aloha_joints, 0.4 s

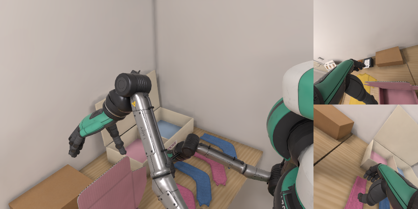R joints -5 13 18 113 4 -72 24, 426 -405 60, 3 4 -100, 83 -56 0, 47, tips 15 15 125, 21 77 125, 4 78 125, -12 78 122, -27 80 109. L joints 77 -16 -35 71 10 -110 40, 548 -95 430, 0 0 -100, -100 0 0, 96, tips 15 12 123, 21 -106 124, 4 -106 125, -13 -107 122, -28 -104 102. Torso joints 322. Base. Camera 300 486 913, 14 -85 -50, -99 -15 -3
[1.343, -0.287, -0.607, 1.234, 0.169, -1.913, 0.704, 1.00, 0.015, 0.012, 0.123, 0.021, -0.106, 0.124, 0.004, -0.106, 0.125, -0.013, -0.107, 0.122, -0.028, -0.104, 0.102, -0.094, 0.231, 0.307, 1.965, 0.065, -1.263, 0.421, 0.49, 0.015, 0.015, 0.125, 0.021, 0.077, 0.125, 0.004, 0.078, 0.125, -0.012, 0.078, 0.122, -0.027, 0.080, 0.109, 0.322, 0.000, 0.000, 0.000]

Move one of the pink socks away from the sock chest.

[1.344, -0.287, -0.607, 1.233, 0.169, -1.914, 0.704, 1.00, 0.015, 0.012, 0.123, 0.021, -0.106, 0.124, 0.004, -0.106, 0.125, -0.013, -0.107, 0.122, -0.028, -0.104, 0.102, -0.121, 0.234, 0.271, 1.856, 0.048, -1.127, 0.459, 0.49, 0.015, 0.015, 0.125, 0.021, 0.077, 0.126, 0.004, 0.077, 0.125, -0.012, 0.078, 0.122, -0.027, 0.080, 0.109, 0.322, 0.000, 0.000, 0.000]
